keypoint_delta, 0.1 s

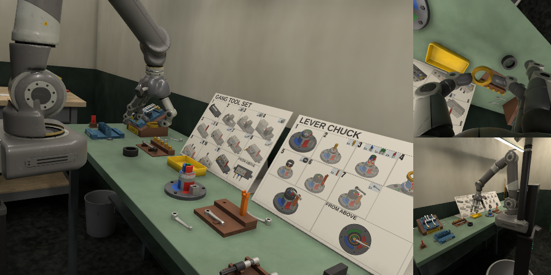R -163 236 1092, 3 99 15, -91 -4 41, 38, tips 0 -32 158, 30 98 175, 0 30 160, -30 95 176. Base. Camera 390, 3 24 97, 99 -12 0

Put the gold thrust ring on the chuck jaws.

R533500451489499500517501492t500505498i500500500m500491497r500500500 B500500500
